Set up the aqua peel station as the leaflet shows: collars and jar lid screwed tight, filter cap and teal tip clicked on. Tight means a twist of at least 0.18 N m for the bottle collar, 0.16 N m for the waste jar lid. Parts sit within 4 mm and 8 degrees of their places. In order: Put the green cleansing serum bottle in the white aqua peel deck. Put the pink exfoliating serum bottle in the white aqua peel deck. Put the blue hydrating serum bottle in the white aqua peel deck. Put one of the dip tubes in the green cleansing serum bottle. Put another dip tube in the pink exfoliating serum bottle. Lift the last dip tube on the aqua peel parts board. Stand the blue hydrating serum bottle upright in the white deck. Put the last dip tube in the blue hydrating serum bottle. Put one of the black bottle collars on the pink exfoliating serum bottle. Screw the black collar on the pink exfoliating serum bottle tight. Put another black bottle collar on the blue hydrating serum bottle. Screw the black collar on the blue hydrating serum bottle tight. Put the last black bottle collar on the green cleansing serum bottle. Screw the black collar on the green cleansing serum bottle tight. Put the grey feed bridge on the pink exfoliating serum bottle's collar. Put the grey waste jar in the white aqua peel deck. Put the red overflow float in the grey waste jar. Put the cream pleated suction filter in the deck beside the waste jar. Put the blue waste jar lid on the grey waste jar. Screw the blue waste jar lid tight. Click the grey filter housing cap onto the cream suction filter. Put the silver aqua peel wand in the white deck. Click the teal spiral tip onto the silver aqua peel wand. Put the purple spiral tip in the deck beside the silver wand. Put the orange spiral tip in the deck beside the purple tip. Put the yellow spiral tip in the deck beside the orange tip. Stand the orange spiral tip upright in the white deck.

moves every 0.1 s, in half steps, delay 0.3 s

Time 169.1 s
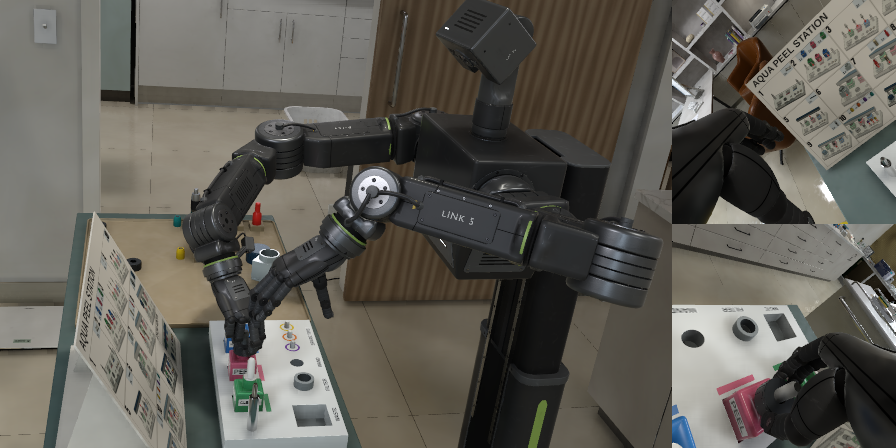C523 R479685549498600502552502415025t512520604i520559605m505558605r492534551l483533546e483623638 L498637494500600500597500524080t513510603i518411604m503410605r489410602l476412586e593599475

R504498504499582499500e528392455
R506500505500574497500e512462481
R504500504499580499500e491536510
R500498503497598500500t503518495r499501499l500501499e482580514
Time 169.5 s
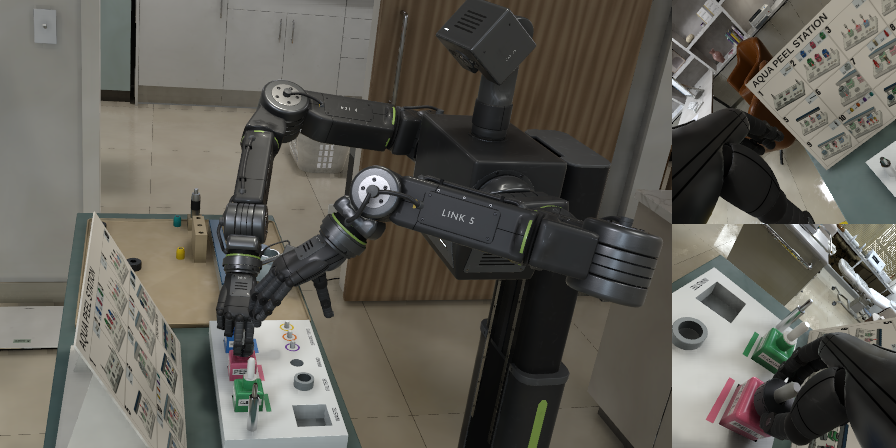C523 R479685548499600501493501400025t512520604i520559605m505557605r492534548l482533544e486602635 L498637494500600500597500524080t513510603i518411604m503410605r489410602l476412586e593599475

R499498501497614503500
R499498501497624503500
R501498501499628501500e518532424
R503500500499630501500
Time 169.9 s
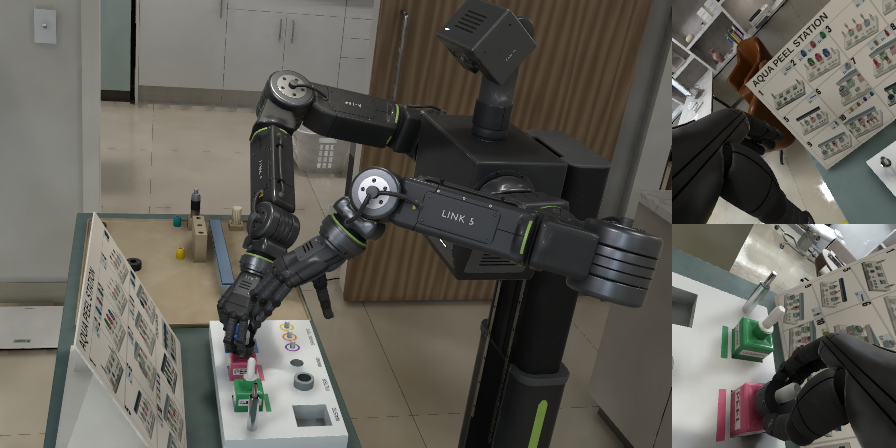C523 R480685549501600501445502417025t511520604i520559605m505558605r491535547l482534543e484610635 L498637494500600500597500524080t513510603i518411604m503410605r489410602l476412586e593598475

R501500501501614501500e535498408
R503500503501574501500
hold
Rt505518495r500501500
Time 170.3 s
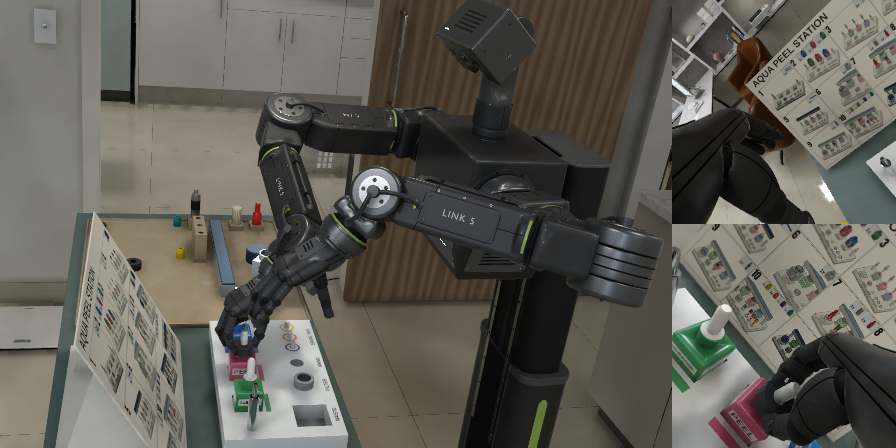C523 R480685548501600499403501477025t511520604i520558605m505558605r491535547l482535543e488614622 L499637494500600500597500524080t513510603i518411604m503410605r489410602l476412586e593598475

hold
hold
R500498503500504500500t502511498i499494499m500496499e505490491
R501498501500508500500t500502500i500499500m500499500e508490485
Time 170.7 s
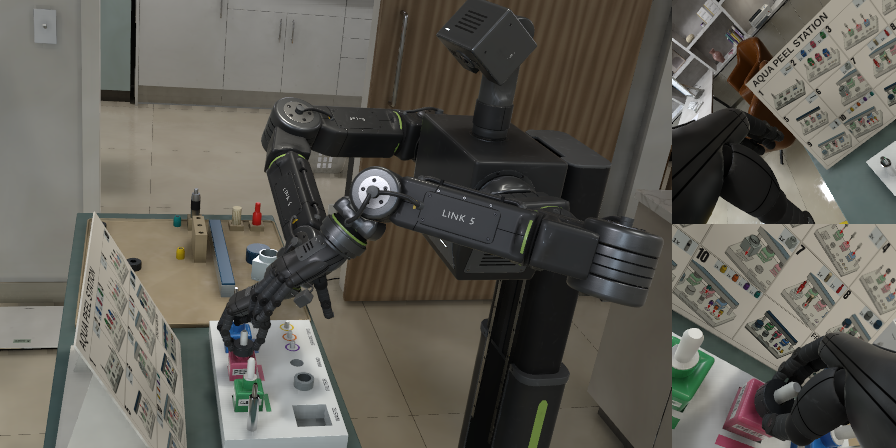C523 R480685548500600500400500500025t511520604i520559605m505558605r491536547l482535543e490612618 L498637494500600500597500524080t513510603i518411604m503410605r489410602l476412586e593598475

Rt499499500i500501500m500501500e508490485
R501498501500498500500t500499500i500502500m500502500
R500498503500458500500t500499500i500502500m500502500e479522541
R500498503500418500500t500498500i500503500m500503500e466528572
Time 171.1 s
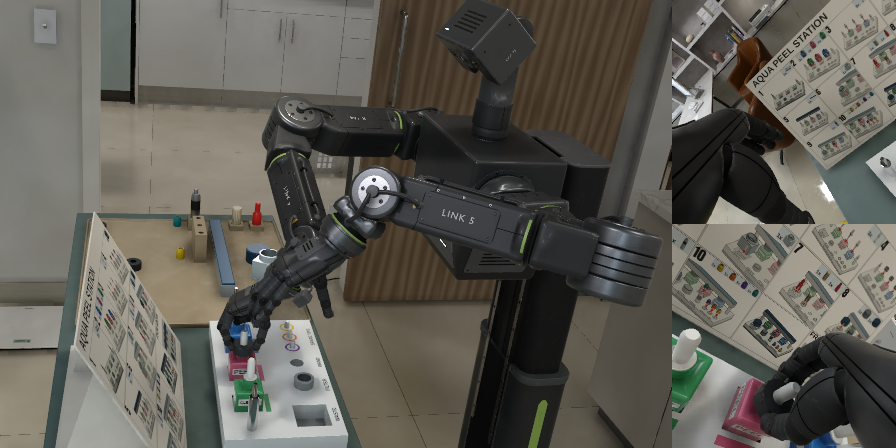C523 R480685548500600500400500503027t511519605i520559605m504558605r491536547l482535543e491611617 L498637494500600500597500524080t513510603i518411604m503410605r489410602l476412586e593598475

R500498506500390500500t501493500i500507500m500507500r500499502l500500501
R500498506500378500500m500507500r500499503l500499503
R503498506500374500500m501505500r500500504l501498505e480488579
R504498504499376499500t501498500r500500503
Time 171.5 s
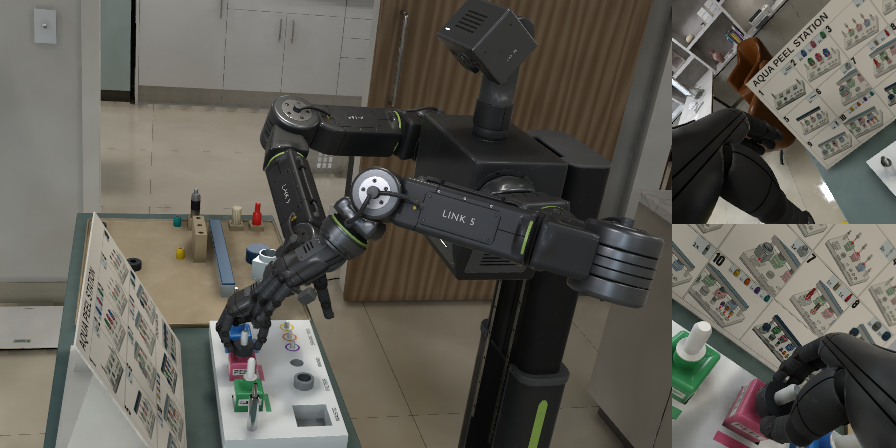C523 R480685548500600501404501474033t511516605i520562606m504561605r491536547l482535543e486613626 L498637494500600500597500524080t513510603i518411604m503410605r489410602l476412586e593598475

R503498503497386500500r500500503l500500503e495472541
R500498503496398499500l500500502
R497496503496406499500r500500502e497506519
R497494500497408500500l500500501e490578529
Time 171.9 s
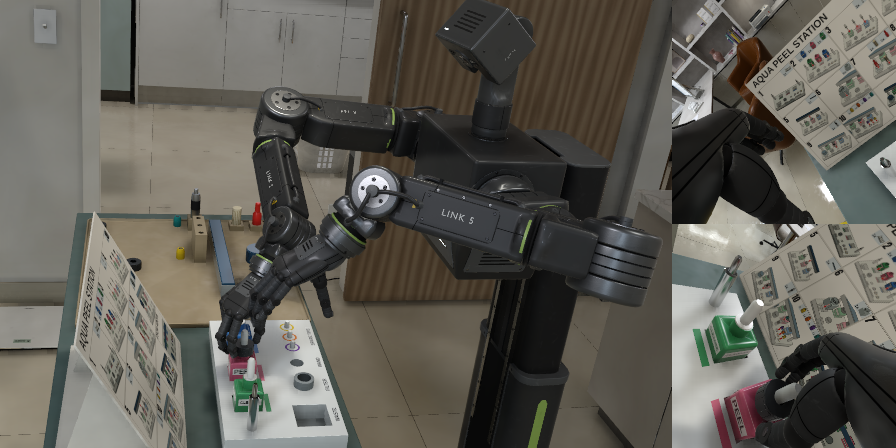C523 R480686549500600502447502415044t512511605i520568605m505568605r491535552l482533547e484610638 L498637494500600500597500524080t513510603i518411604m503410605r489410602l476412586e593599475

R497496500497406500500l500500501
R499500504497398497500r500499501
R502500504497386497500
R503498503497378497500e521558427
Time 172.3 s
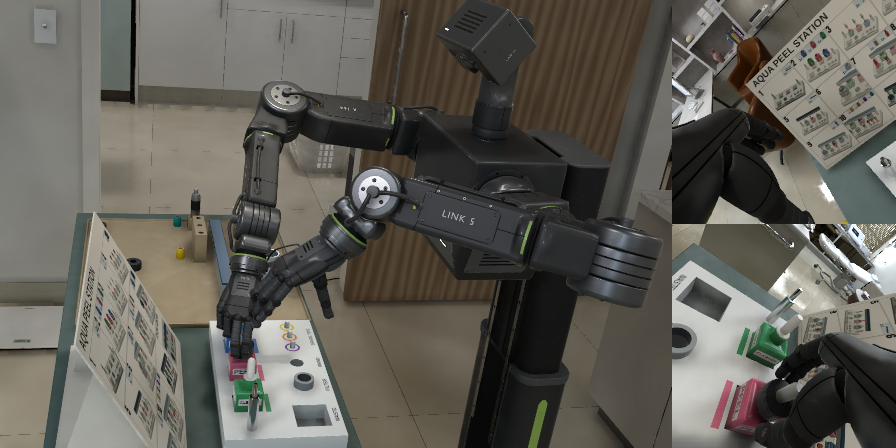C523 R480685548499600502502502400045t512510605i520568605m505568605r491535554l482533549e483618641 L498637494500600500597500524080t513510603i518411604m503410605r489410602l476412586e593599475

R504498501499374499500r500499501e529522394
R506496500499396499500t500506500i500494500m500494500e531498395
R506494500499432499500t500512500i500488500m500488500
R504494501499466501500t500512500i500488500m500488500
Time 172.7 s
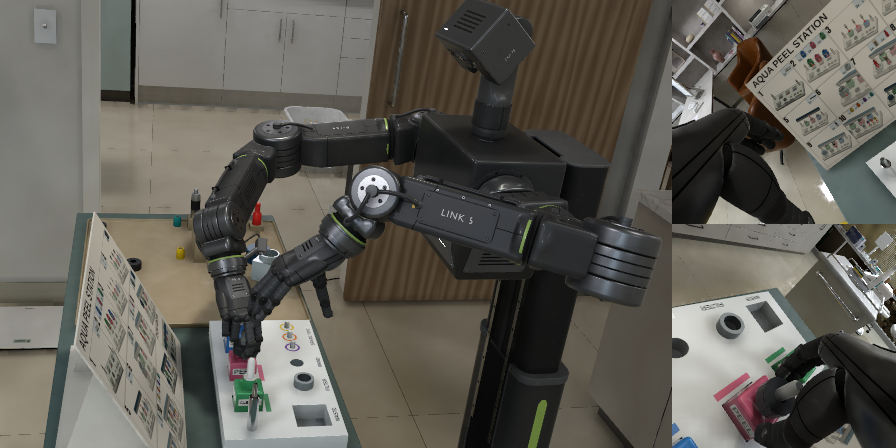C523 R479685549499600501565501424045t512510605i520568605m505568605r491534555l482533550e485630632 L498637494500600500597500524080t513510603i518411604m503410605r489410602l476412586e593599475

R502498504500486503500t500503499i500498499m500498499
Rt501508498i499497499m500497499r500500498l501500499
Rt501516495i499493498m500494497l501500498
R500498503501526501500t501519495i499491498m499492497r500500497
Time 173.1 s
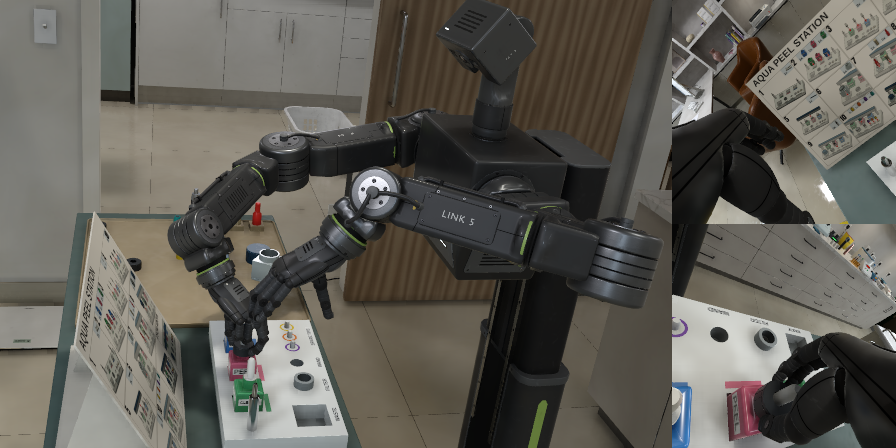C523 R480685548500600499589499455028t513518605i520558606m505559606r491534556l482533550e488629623 L498637494500600500597500524080t513510603i518411604m503410605r489410602l476412586e593598475

R503500503501568501500m499491497l501500498e476488568
R502498504500604500500t501518495i499489497m500490497r500500498l501500498
R503498506497620500500r500500498e472452590
R502498504497620500500t503518495r500500498l500500498
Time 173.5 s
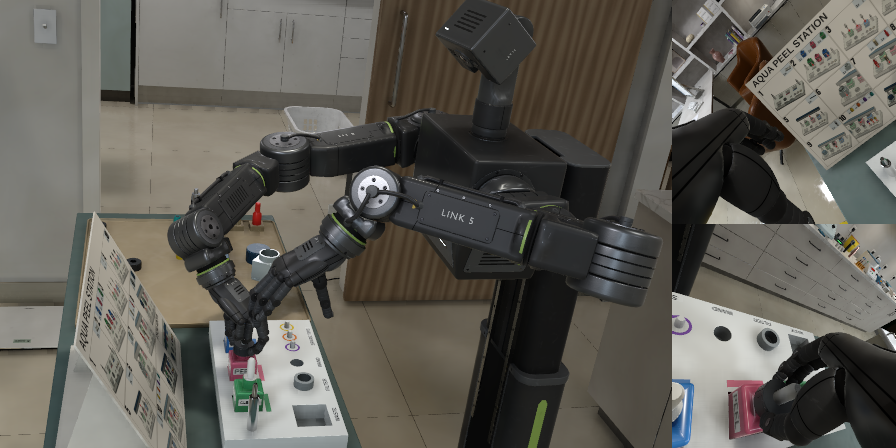C523 R479685548499600500586501449026t512520604i520559605m505559605r492533553l482533548e487629627 L498637494500600500597500524080t513510603i518411604m503410605r489410602l476412586e593598475

R503498503497612500500
R504498501496602499500r500500498l500500498
R504498504496590499500e521382465
R506498505497580497500e518422471
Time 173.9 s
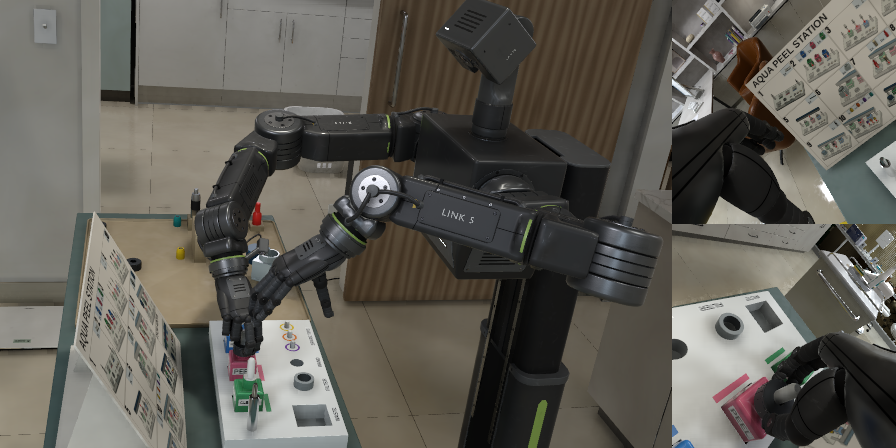C523 R479685549499600502533502406025t511520604i521558605m506558605r492533551l483533546e483617639 L498637494500600500597500524080t513510603i518411604m503410605r489410602l476412586e593599475

R506498505499576499500m499492497r500501498l500501499e503492494
R506500503499586499500e488554513
R501500501497604500500
R500500500499620501500t505518495r500501499l500501499
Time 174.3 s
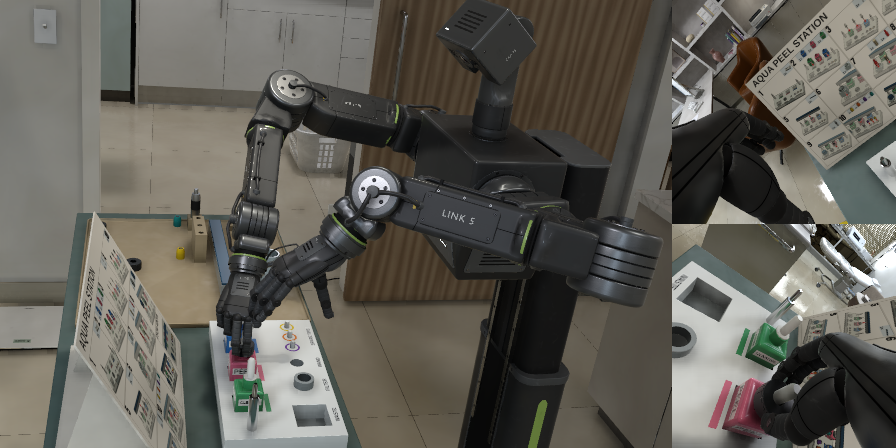C523 R480685549500600501480501402025t511520604i521558605m505558605r492533549l482533544e485603636 L498637494500600500597500524080t513510603i518411604m503410605r489410602l476412586e593598475

R500500500499626501500
R503498500500628503500
R503500500500628503500r500501500e534510401
R503500503501604501500t502509498i499495499m500496499e538480408
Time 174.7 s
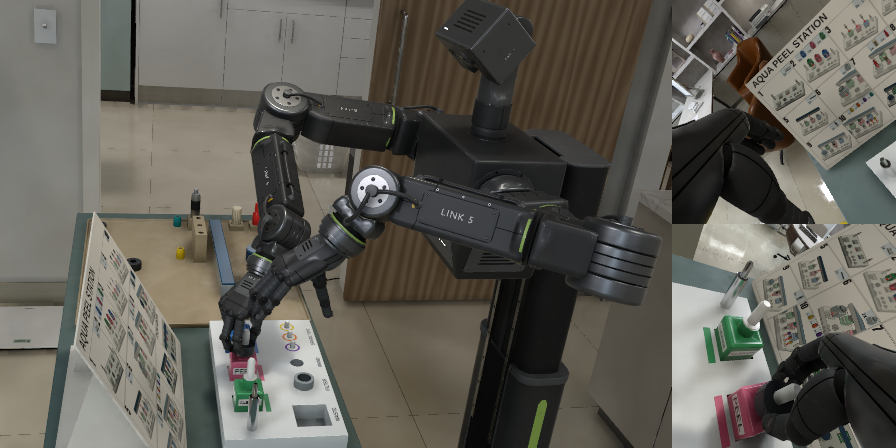C523 R480686549501600501426501432025t511520604i521558605m505558605r492535547l482534543e485613632 L498637494500600500597500524080t513510603i518411604m503410605r489410602l476412586e593598475

R503500503501566501500t499500500i500501500m500501500r500499500
R502500504501532501500t500499500r500499500e518484465
R502500504t501499500i500502500m500502500
R502500504500478500500t501498500i500502500m500502500e491510516
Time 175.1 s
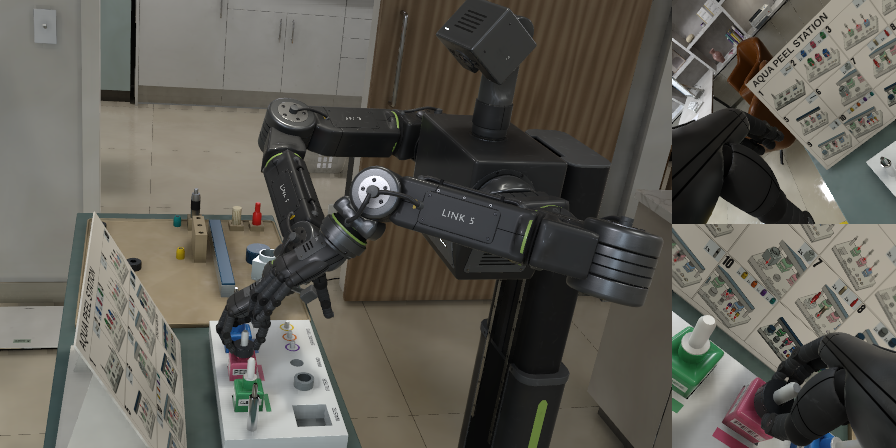C523 R480686548500600500400500495026t511520604i521558605m505558605r492535547l482535543e490612618 L498637494500600500597500524080t513510603i518411604m503410605r489410602l476412586e593598475

R503498503500434500500t501497500i500503500m500503500e471528558
R502498504500398500500t501492500i500507500m500507500r500500503l500500502
R502498504500382500500t501493500m500507500r500499503l500499502
R502498504500376500500t501496500r500499506l500498505e477488585
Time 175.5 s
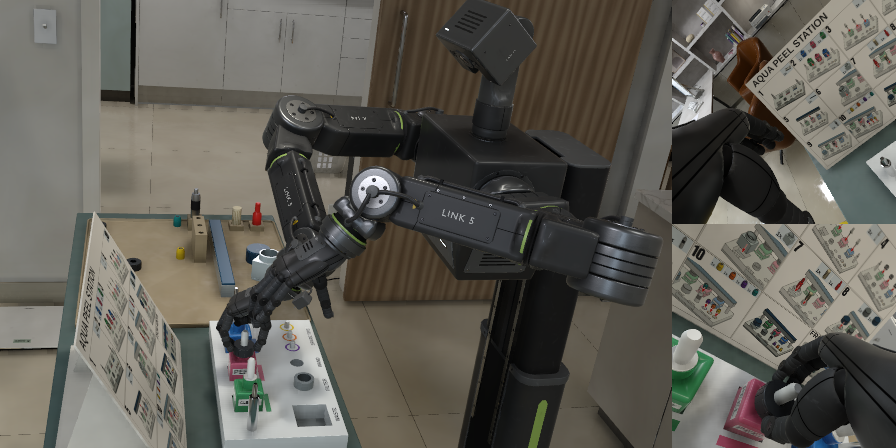C523 R480686548500600500400500495031t511517604i521561605m505561605r492534547l482535543e489613620 L498637494500600500597500524080t513510603i518411604m503410605r489410602l476412586e593598475

R503498503500374500500i499502500m501502500l500499503
R503496503499380499500
R502496504499392499500r500501502l501500503e497474530
R499496504496404499500
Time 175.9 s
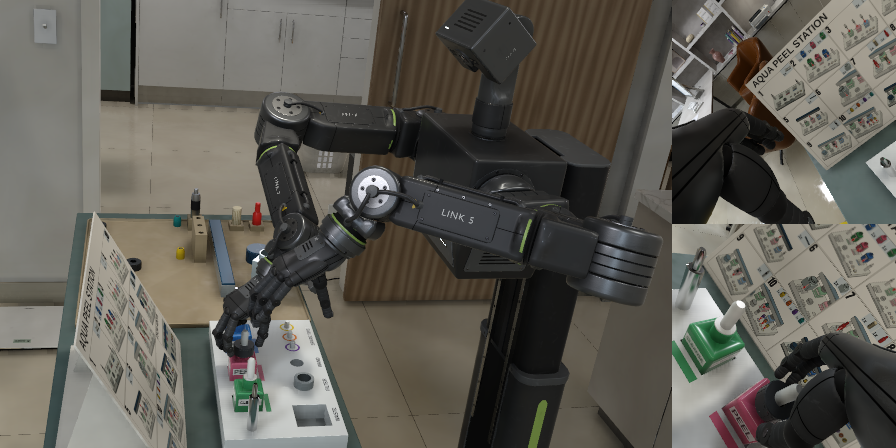C523 R480686548500600501427501432044t512511604i521567605m505568605r492533552l482533546e484612635 L498637494500600500597500524080t513510603i518411604m503410605r489410602l476412586e593599475

R496494502496410499500e494532519
R497494500497410500500l500500501
R500496500499404499500
R501498501497394497500
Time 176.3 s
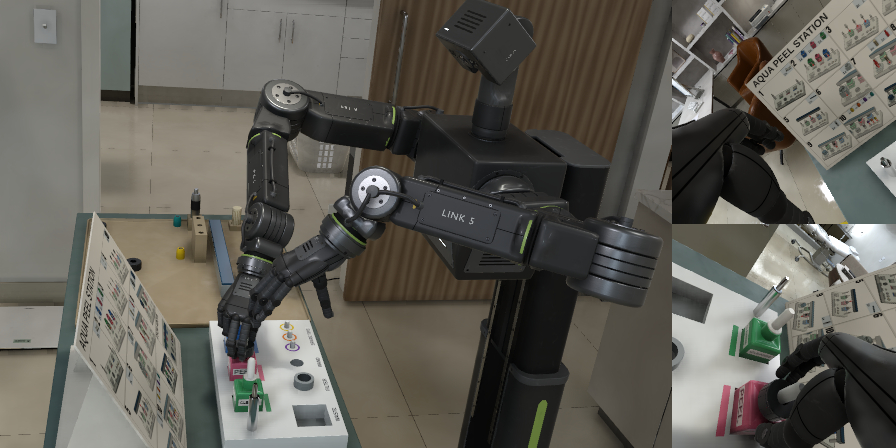C523 R480686549500600502483502401045t512511604i520568605m506568605r492534555l482533550e483610639 L498637494500600500597500524080t513510603i518411604m503410605r489410602l476412586e593599475

R504500501497384497500
R506500503497376497500e524554414
R506498503499382499500t501504500i500497500m500497500
R504496501499412499500t501509500i500491500m500492500
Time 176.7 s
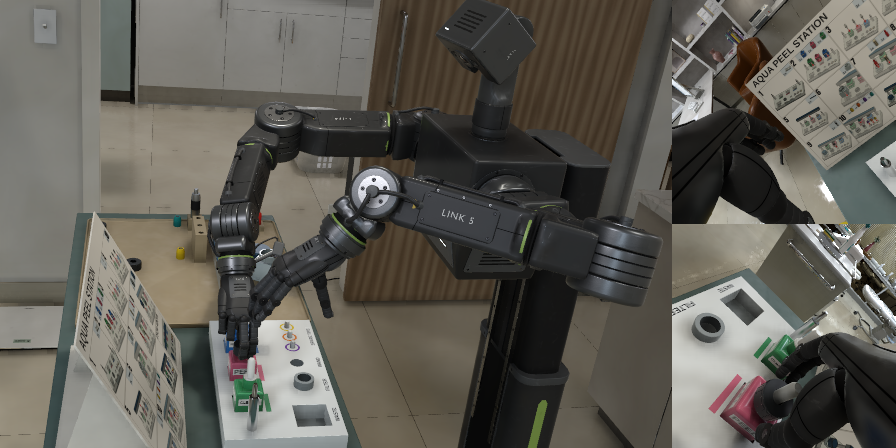C523 R479685549499600502541502409045t512511604i520568605m506568605r492534555l482533550e484627637 L498637494500600500597500524080t513510603i518411604m503410605r489410602l476412586e593599475

R503496503500448500500t500512500i500488500m500488500
Rt500505500i500494500m500494500
Rt500503500i500501500m500501500l500500499
Rt501511497i499498499m499499499r499500498l500500498
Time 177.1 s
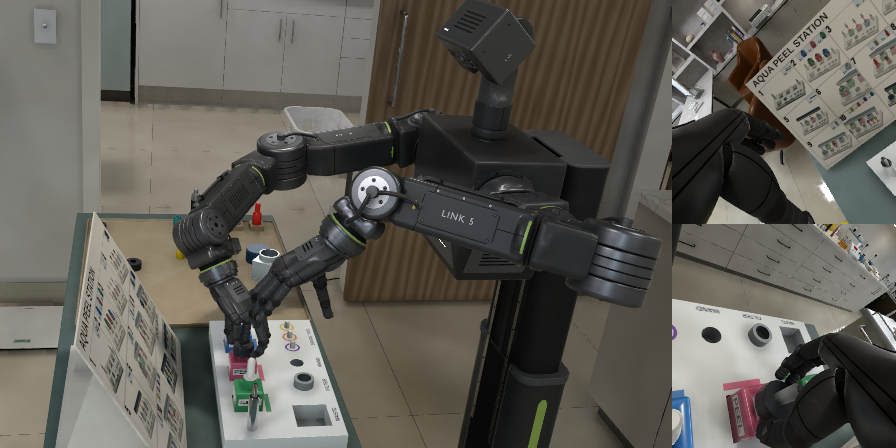C523 R480685548501600500587499451033t513516604i520562605m506563605r492534555l482533550e488631623 L498637493500600500597500524080t513510603i518411604m503410605r489410602l476412586e593599475

R501500501499510501500t501518495i499493498m499495498
R501500501500546503500t501515496m500493498r500500498l501500498
R501500501501586501500t501516496i499489498m500490497r500500498l501500498e473486581
R502498504500614500500r500500498
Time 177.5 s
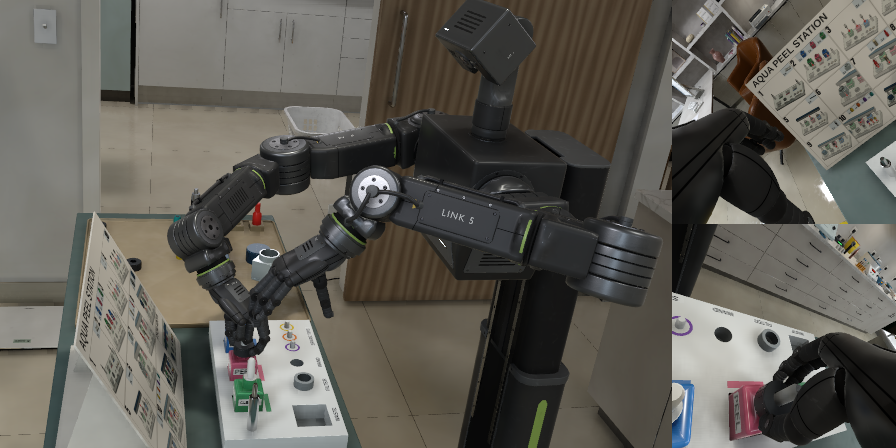C523 R480685549500600500590500456027t513521604i520561605m505560605r492534554l482533549e488631623 L498637494500600500597500524080t513510603i518411604m503410605r489410602l476412586e593599475

R502498504497622500500r500500498l500500498e476448589
R501498501496616499500t502517495r500500498l500500498
R501498501496606499500
R501498501496598499500t502518495r500500498l500501498
